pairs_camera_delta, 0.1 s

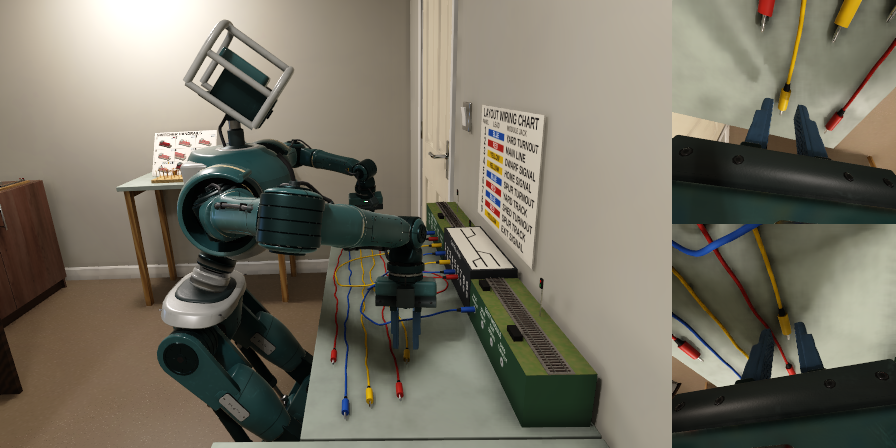R 133 223 851, 2 100 9, 99 0 -16, 26. L 104 7 1545, 5 87 49, -100 6 -1, 26. Base. Camera 508, -5 -95 -30

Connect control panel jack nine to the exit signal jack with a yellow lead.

R: position x=+1 y=+11 z=+4 rotation rx=+0.0 ry=-0.1 rz=-0.2 | L: position x=+1 y=+13 z=+4 rotation rx=-0.1 ry=+0.2 rz=-0.1 | base forward=+0 left=+0 turn_left=+0.0
